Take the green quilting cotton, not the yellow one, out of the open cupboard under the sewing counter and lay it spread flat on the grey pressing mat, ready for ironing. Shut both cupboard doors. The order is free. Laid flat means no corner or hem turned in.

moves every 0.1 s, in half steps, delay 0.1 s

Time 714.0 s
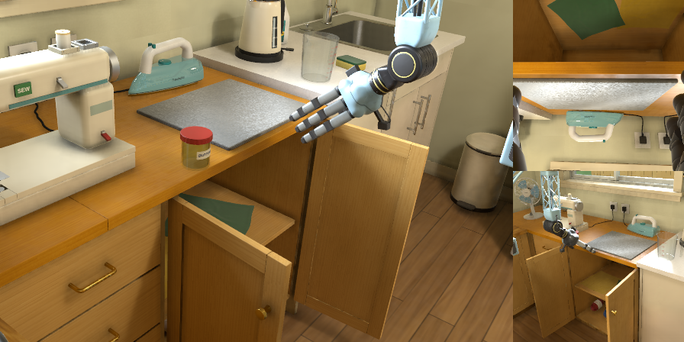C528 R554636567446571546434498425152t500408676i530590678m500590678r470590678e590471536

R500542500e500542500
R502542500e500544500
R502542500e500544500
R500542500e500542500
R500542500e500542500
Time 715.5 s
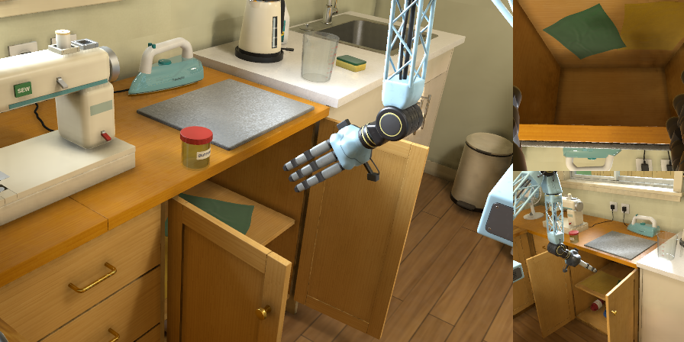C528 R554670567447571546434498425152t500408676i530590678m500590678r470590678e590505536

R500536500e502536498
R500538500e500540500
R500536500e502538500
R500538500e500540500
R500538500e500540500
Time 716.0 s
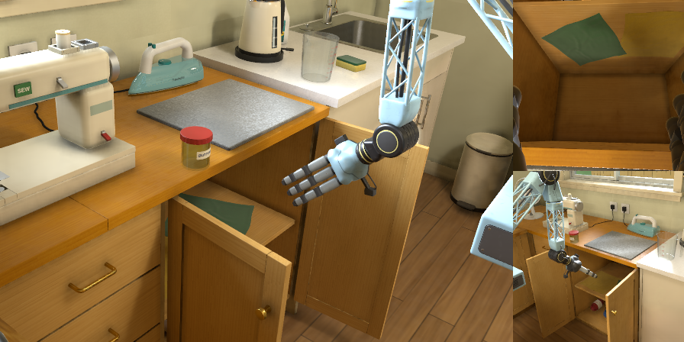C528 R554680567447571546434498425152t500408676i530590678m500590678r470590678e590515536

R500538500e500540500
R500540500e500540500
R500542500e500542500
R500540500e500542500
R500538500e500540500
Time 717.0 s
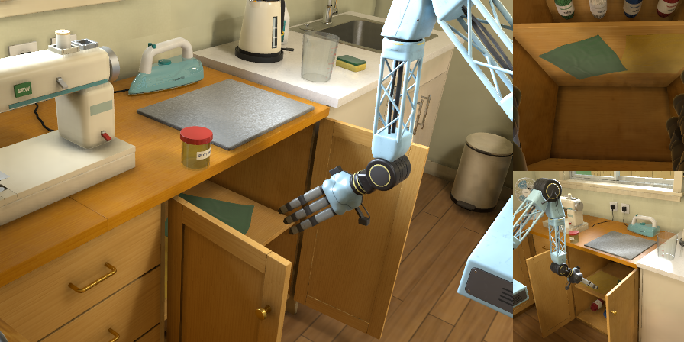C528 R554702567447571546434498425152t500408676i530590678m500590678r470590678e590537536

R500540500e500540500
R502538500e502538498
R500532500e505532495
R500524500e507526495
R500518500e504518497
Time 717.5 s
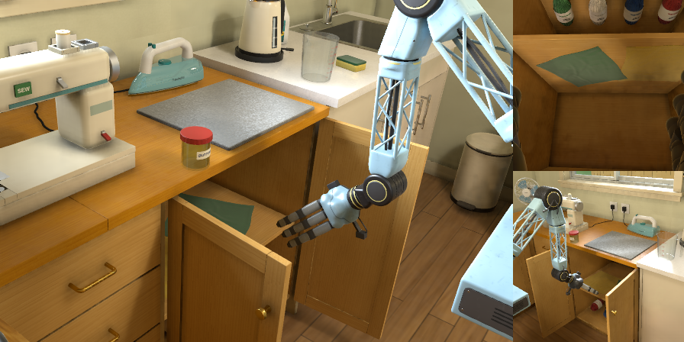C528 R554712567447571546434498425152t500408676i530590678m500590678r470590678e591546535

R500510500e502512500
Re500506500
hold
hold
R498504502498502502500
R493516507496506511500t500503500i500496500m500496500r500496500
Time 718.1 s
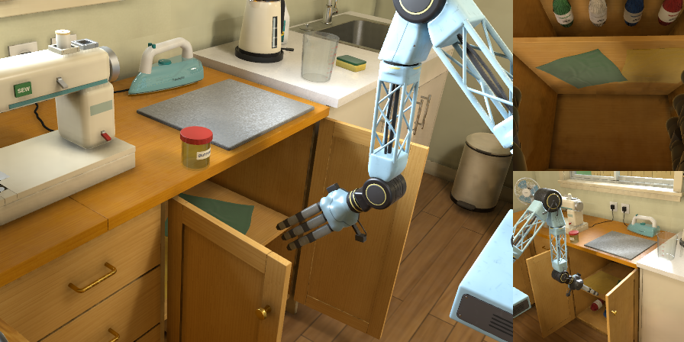C528 R554713567446571546434498425152t500408676i530590678m500590678r470590678e591548535

R486530516491512520500t500507500i500493500m500493500r500493500
R480546526485518531500t500510500i500490500m500490500r500490500
R473556531480522540500t500511500i500490500m500490500r500490500
R469562533478524542500t500509499i500490499m500490499r500490499
R469562531478524542500t500508499i500490499m500490499r500490499
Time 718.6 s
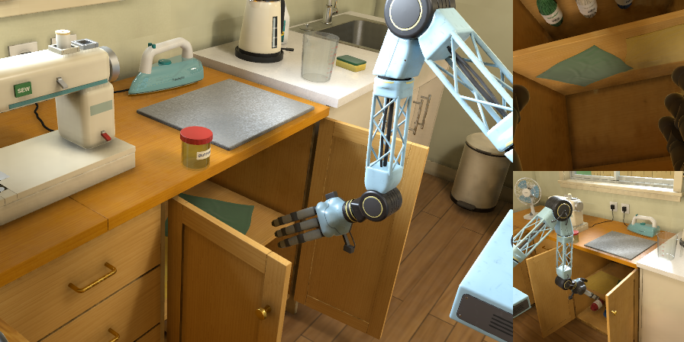C528 R548723573437562547426471439135t500419677i530578679m500578679r470578679e593568556

R471562531479524544500t500506500i500490500m500490500r500490500
R471562533479524544500t500506500i500490500m500490500r500490500e538624585
R471562533481524544500t500507500i500489500m500489500r500489500e541626576
R469562531481524544500t500508500i500488500m500488500r500488500e534628561
R469562531479524544500t500509499i500488500m500488500r500488500e508620535
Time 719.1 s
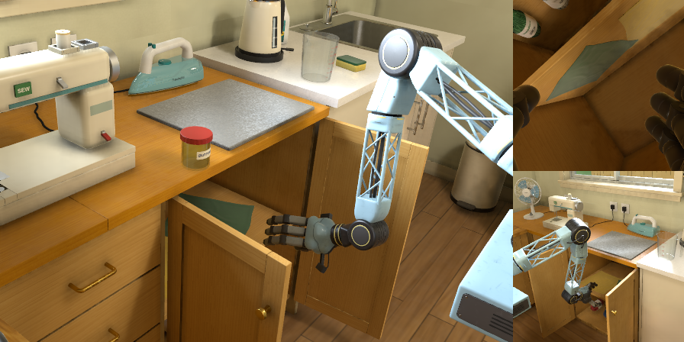C528 R539740583428545553434433466109t500429676i530562678m500562678r470562678e602600576

R469560531479524544500t500509499i500488500m500488500r500488500e495616519
R468562529481526544500t500509500i500488500m500488500r500488500e485610508
R469562531478526542500t500510500i500489500m500489500r500489500e486612502
R462562530478524542500t500511500i500489500m500489500r500489500
R463560534480524542500t500511500i500490500m500490500r500490500e489608492
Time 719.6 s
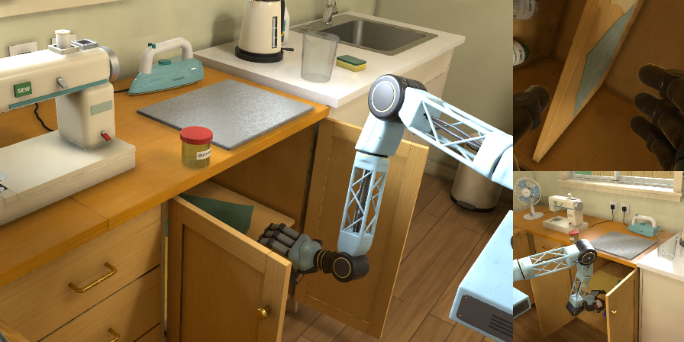C528 R530755592427527563462408496080t500441676i530544678m500544678r470544678e601630579

R456556540484522537500t500510500i500495500m500495500r500495500e486592486
R446544543486518529500t500510500i500496500m500496500r500496500e494576489
R447532549491512518500t500511500
R445520545t500501500i500499500m500499500r500499500
R444510544t500506499i500495499m500495499r500495499
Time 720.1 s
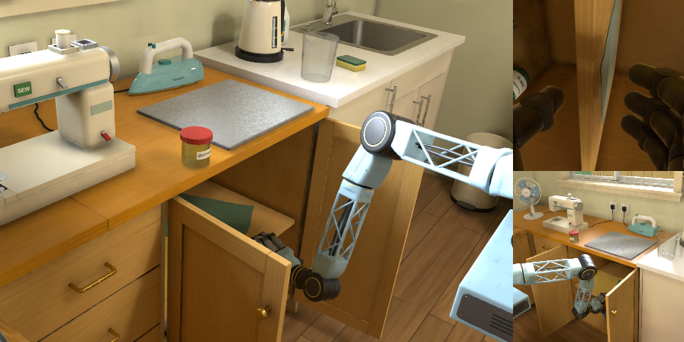C528 R517768604432517572488401512057t500456676i530536678m500536678r470536678e598648576

R445508545t500501500i500499500m500499500r500499500
R445508545t500505500
R448508543t500505500
R462514530t500507499i500497500m500497500r500497500
R479520518t500501500i500501500m500501500r500501500
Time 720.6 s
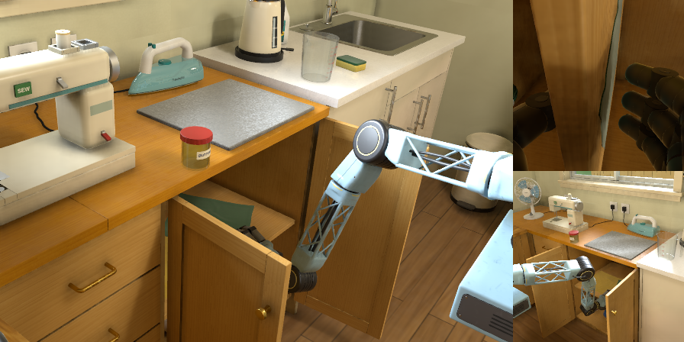C528 R502770616432517572489401512051t500460676i530535678m500535678r470535678e593653572

R491520506t500502500i500500499m500500499r500500499
R496516501t500500501i500502500m500502500r500502500e506516499
Re509510503
hold
R500500500
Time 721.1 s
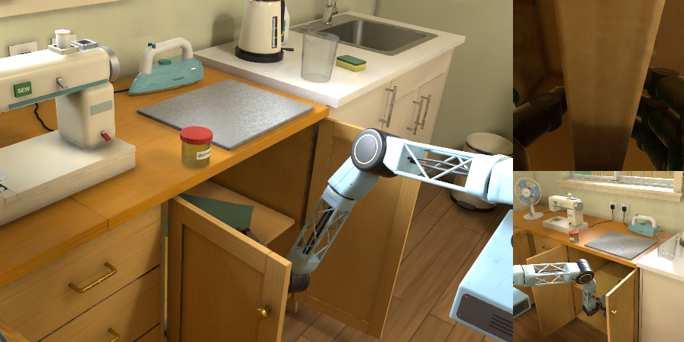C528 R500774617432517572488401512050t500462676i530535678m500535678r470535678e594656571

hold
hold
R505498495
R512496488
R516498483
R517504483
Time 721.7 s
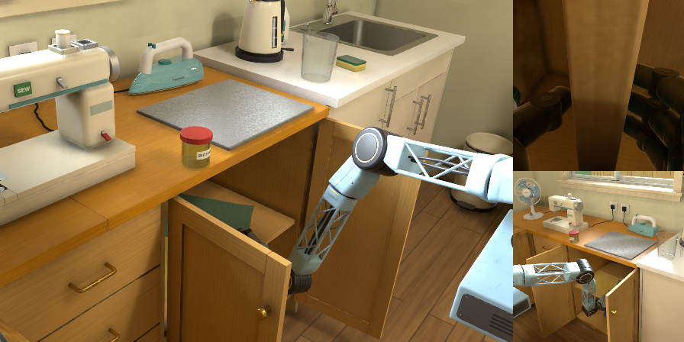C528 R503774615432517571488402513050t500462676i530536678m500535678r470535678e594655572

R518508485500500502500
R518510487501498504500
R524510484503496504500
R533508476505496503500
R534508474505496503500i500496500m500497500r500498500
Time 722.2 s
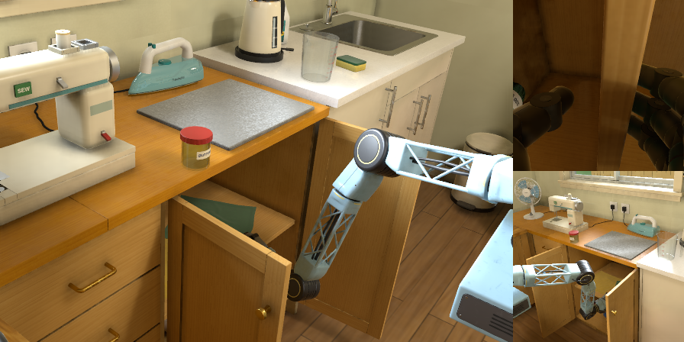C528 R509775610430514570490401510052t500462676i530539678m500538678r470538678e596657573

R534506474503494504500r500497500
R534506474503494504500i500494499
R533506476505496503500m500495499r500495499
R527506479505496503500i500493499m500495499
R520506485m500494499r500495499
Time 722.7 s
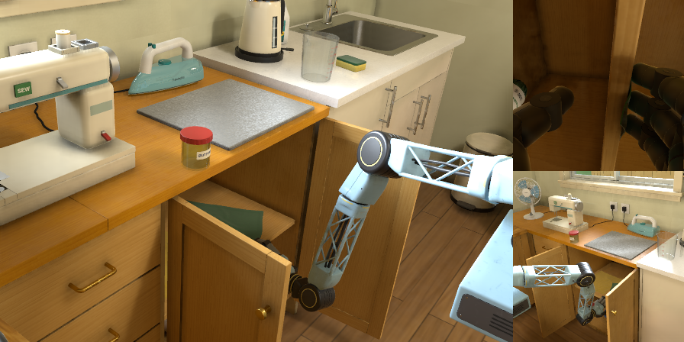C528 R517776604427509568493400507052t500462676i530539679m500538679r470538678e598659574

R513506492i500492498r500495499
R506506497i500492498m500494499r500494499
Ri500491498m500493499
R502506498500500500500i500491498
Ri500491498r500494499
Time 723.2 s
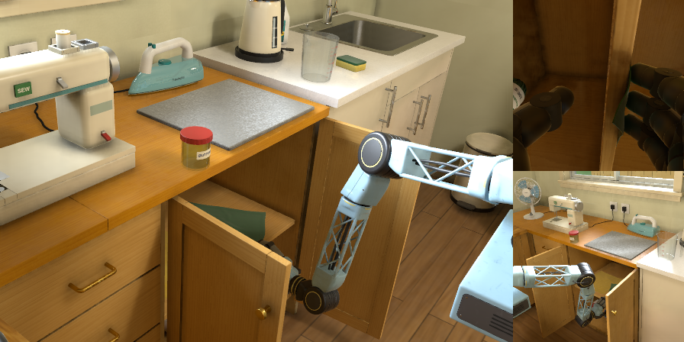C528 R518775603427508568494400506051t500462676i530538678m500537679r470537678e599659574

Ri500491498m500493498
Rt500503499i500496499m500496499r500497499
R504504497t500506500i500499500m500499500r500499500
R504500497t500510500m500499500
R502496498t500501500
R502492498t500506498i500494499m500493499r500493499
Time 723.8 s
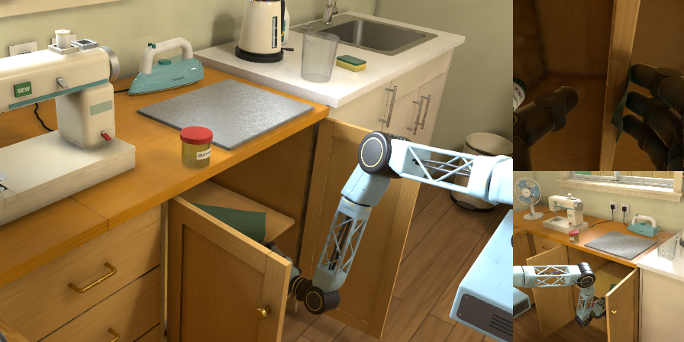C528 R519775603427509568494400506044t500469676i530537678m500537678r470536678e599658574

R500490500t500502500i500498500m500498500r500498500
R500490500t500505500i500496500m500496500r500496500
R503492495500502500500i500494500m500495500r500495500
R507492491500506500500t500503500i500491500
R510494484500512500500i500495500m500495500r500495500
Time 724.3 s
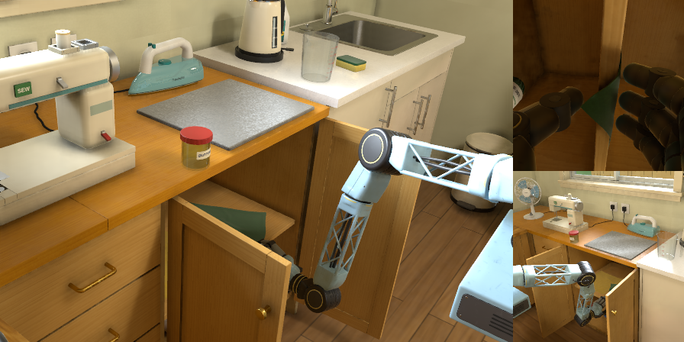C528 R520773602428509569494400506033t500473676i530529678m500530678r470529678e599656575

R511496478500516500500i500495500m500495500r500495500
R509496478500516500500i500499500m500499500r500499500
R507496483500512500500t500509498i500495499m500496499r500496499
R503496491t500501500i500499500m500498500r500498500
Rt500503500i500498500m500498500r500498500
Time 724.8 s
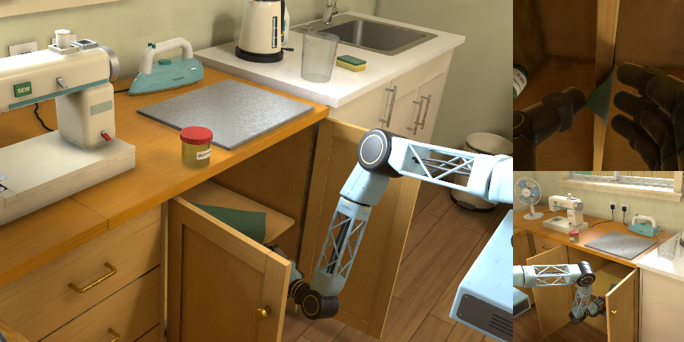C528 R522771598436509577494400507024t500478675i530524677m500525678r470524678e598657574

Rt500496501
hold
Rt500512499m500494501
Rt500521492m500487495
R500500500500502500500t500521492m500487495
Rt500520491m500487495
Rt500516493m500487494
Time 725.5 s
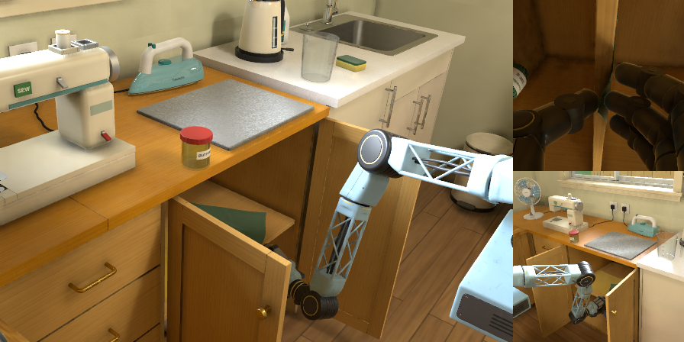C528 R522771598437509577495400507000t500492671i530524678m500514675r470524678e598658574

Rm500487494
Rm500487494
hold
Rm500487494
hold
hold
hold
Rt500511494m500487495
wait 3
R511490492500498500500
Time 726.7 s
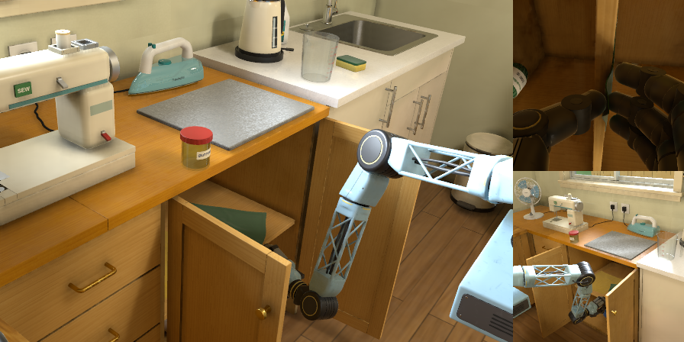C528 R522771598437509577495400507000t500495671i530524678m500518675r470524678e598658574

R523482482498496498500e514480514
R536472474497496496500
R544468469497494496500
R547462468495494497500e500448510
R547460466495494497500e499448508
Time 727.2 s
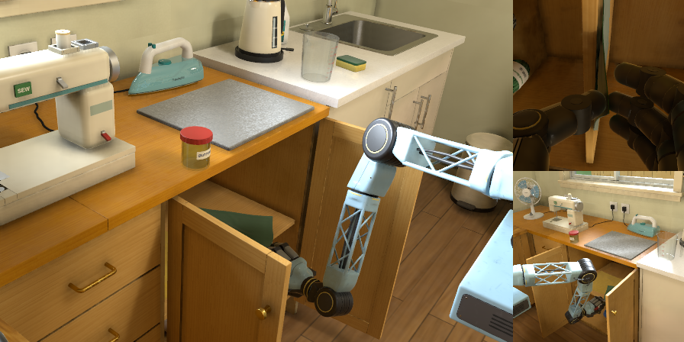C528 R532764591434513574491401510000t500495671i530524678m500518675r470524678e601648578

R543452467495494497500e506442511
R540444469495494497500e495430505
R532434471495494495500
R524426472495496493500
R519420479493496493500
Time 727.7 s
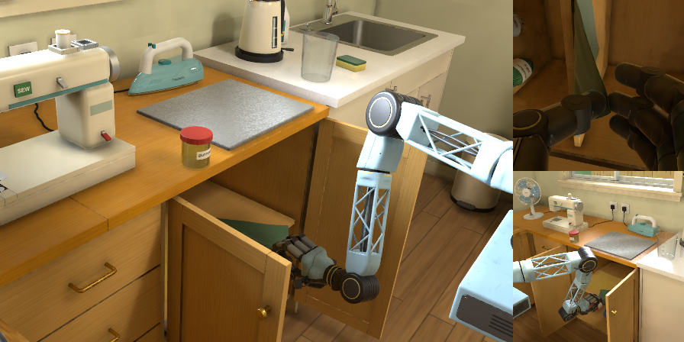C528 R542748582431521569485402515000t500495671i530524678m500518675r470524678e601627579

R511420480493496495500e494396491
R503420483495496495500e471392470
R500420486495498493500e478390467
R498420488493498493500
R498416486493498493500
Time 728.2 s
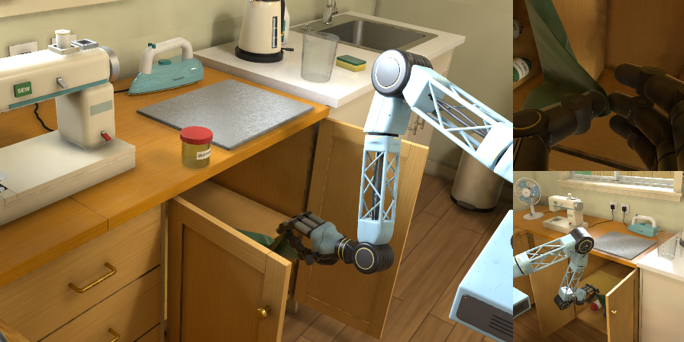C528 R544726577430529565479404520000t500495671i530524678m500518675r470524678e599598574

R495412485492496491500
R493414485492496489500
R494418487490498489500
R493422485490498491500e533388452
R492424485492498491500e536392448
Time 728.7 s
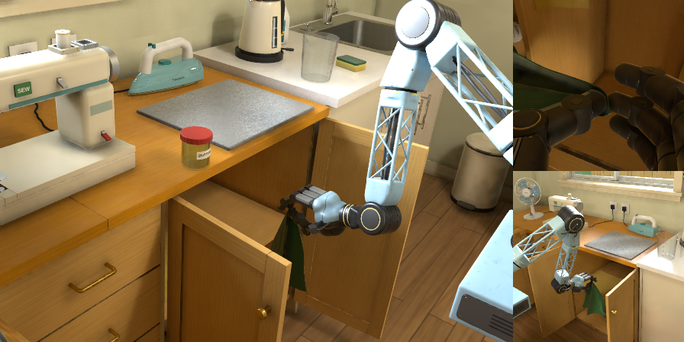C528 R542704573431540560470408527000t500496671i530524678m500518675r470524678e606566562

R492426487492498489500e537394439
R490424487490496489500e541394428
R492424487490496491500
R492426487492498491500
R492428487492498491500
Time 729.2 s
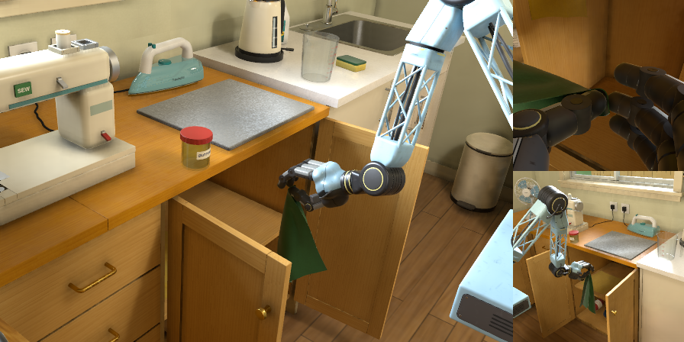C528 R540684569434550555461414532000t500496671i530524678m500518675r470524678e617538543

R492436487492498491500
R495454493495498493500
R497478496
hold
hold
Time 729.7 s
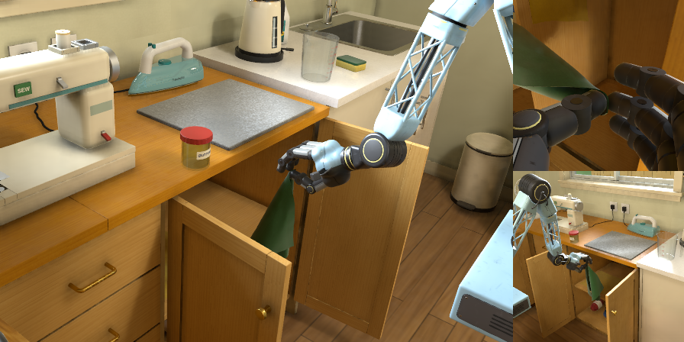C528 R539674567435556552457417535000t500496671i530524678m500518674r470524678e623527531

hold
hold
hold
hold
hold
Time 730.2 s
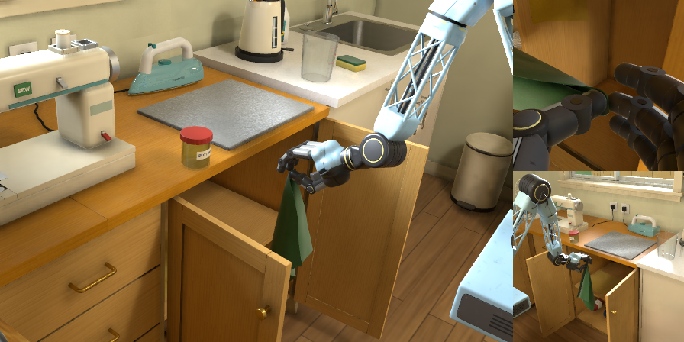C528 R539674567435556552457417535000t500496671i530524678m500518674r470524678e623527531

hold
hold
hold
hold
hold
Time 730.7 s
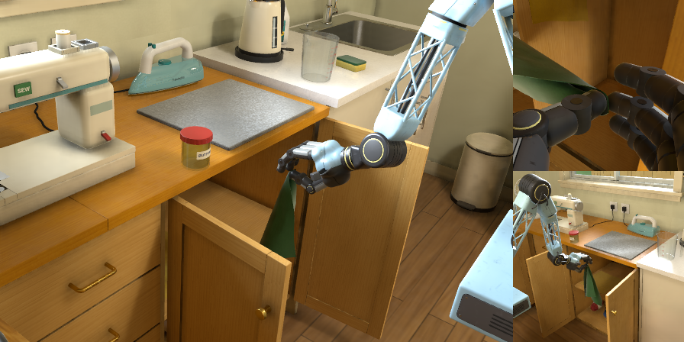C528 R539674567435556552457417535000t500496671i530524678m500518674r470524678e623527531

hold
hold
hold
hold
hold
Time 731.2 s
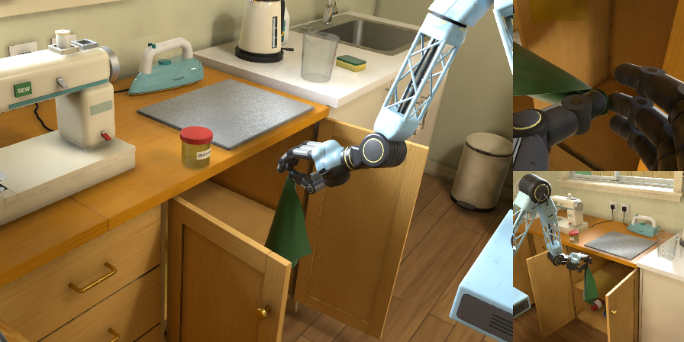C528 R539674567435556552457417535000t500496671i530524678m500518674r470524678e623527531

hold
hold
hold
hold
hold
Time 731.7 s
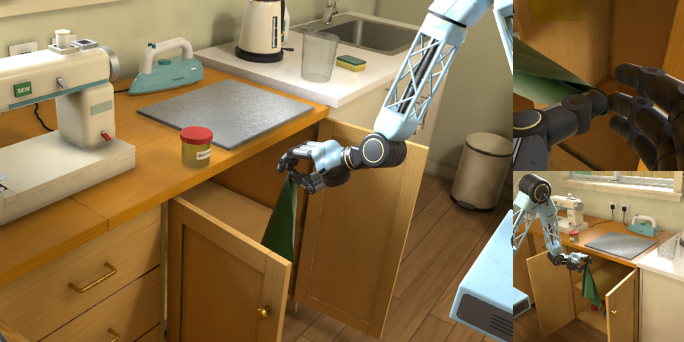C528 R539674567435555552457417535000t500496671i530524678m500518674r470524678e623527531

hold
hold
hold
hold
hold
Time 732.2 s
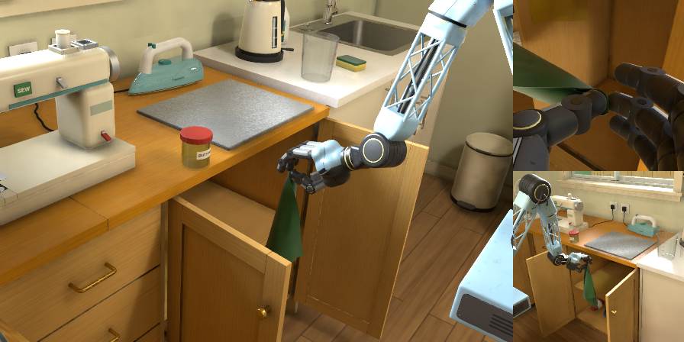C528 R539674567435555552457417535000t500496671i530524678m500518674r470524678e623527531

hold
hold
hold
hold
hold
